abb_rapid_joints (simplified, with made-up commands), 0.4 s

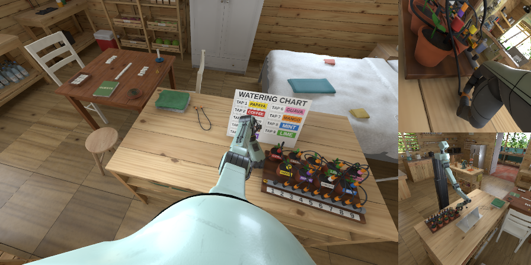R joints 8 42 38 -29 -114 128, 584 -179 827, -15 1 -99, -78 -62 12, 1, tips 23 41 128, 24 69 130, 8 53 83, -13 49 73. Torso joints 700. Base. Camera 103 18 1673, 59 15 -79, 25 -97 0
MoveAbsJ [8.2,41.9,38.1,-29.1,-113.5,128.3], v10, fine, tool0;
g_MoveTo 0.8;
Set_thumb [22.6,41.3,127.8];
Set_index [24.4,69.4,129.7];
Set_middle [8.3,52.9,82.5];
Set_ring [-13.5,49.4,73.1];
Set_torso [700.1];
Set_base [0.0,0.0,0.0];

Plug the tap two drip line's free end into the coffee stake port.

MoveAbsJ [3.6,38.3,43.4,-39.8,-113.7,129.0], v150, fine, tool0;
g_MoveTo 0.0;
Set_thumb [23.2,47.1,126.1];
Set_index [25.7,62.7,127.3];
Set_middle [8.3,53.5,77.2];
Set_ring [-13.5,50.8,69.2];
Set_base [-0.1,0.0,0.0];
